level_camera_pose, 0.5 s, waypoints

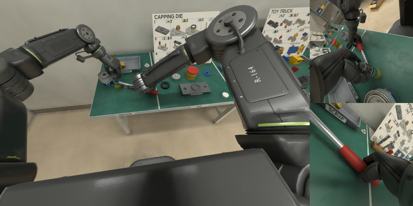R -38 480 388, 0 100 0, 23 0 97, 0, tips 13 33 102, 20 46 104, 5 44 104, -9 36 46, -18 35 42. L -216 394 436, -11 99 6, -98 -12 18, 22, tips 12 -16 104, 13 -63 105, 6 -37 62, -8 -34 56, -18 -33 50. Base. Camera 493, 0 84 55, 100 0 0
R490620347500600500523500597000t500500500i500500500m500500500r500500500l500500500 L446599359489599506402488518022t500500500i500500500m500500500r500500500l500500500 B500500500

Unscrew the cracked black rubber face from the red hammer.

R490620347500600500523500597001t501510496i498492498m500497498 L446599359488599506402488517003t501490499i501508499m500500497r500500497l501500499
